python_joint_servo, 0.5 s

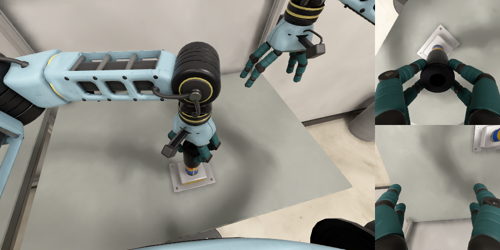R joints 105 56 -84 100 -78 107 133, 463 -261 278, 0 0 -100, -5 100 0, 112, tips 19 -66 131, 19 66 131, -19 66 131, -19 -66 131. L joints 94 11 -84 111 -84 95 150, 321 -42 185, 0 0 -100, 65 76 0, 32, tips 19 24 130, 19 -24 130, -19 -25 131, -19 25 130. Torso joints 716. Base. Camera 127 -9 556, 58 -6 -81, -10 -100 0
right.servo_j([1.841, 0.983, -1.460, 1.744, -1.359, 1.868, 2.318])
right.gripper.move(0.112)
right.move_thumb(0.019, -0.066, 0.131)
right.move_index(0.019, 0.066, 0.131)
right.move_middle(-0.019, 0.066, 0.131)
right.move_ring(-0.019, -0.066, 0.131)
left.servo_j([1.647, 0.200, -1.468, 1.942, -1.463, 1.651, 2.613])
left.gripper.move(0.032)
left.move_thumb(0.019, 0.024, 0.130)
left.move_index(0.019, -0.024, 0.130)
left.move_middle(-0.019, -0.025, 0.131)
left.move_ring(-0.019, 0.025, 0.130)
torso.move(0.716)
base.move(0.000, 0.000, 0.000)

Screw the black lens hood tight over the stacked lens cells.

left.servo_j([1.573, 0.205, -1.571, 1.960, -1.577, 1.569, 2.619])
left.gripper.move(0.017)
left.move_thumb(0.018, 0.004, 0.122)
left.move_index(0.019, 0.007, 0.116)
left.move_middle(-0.019, 0.008, 0.116)
left.move_ring(-0.019, -0.008, 0.116)
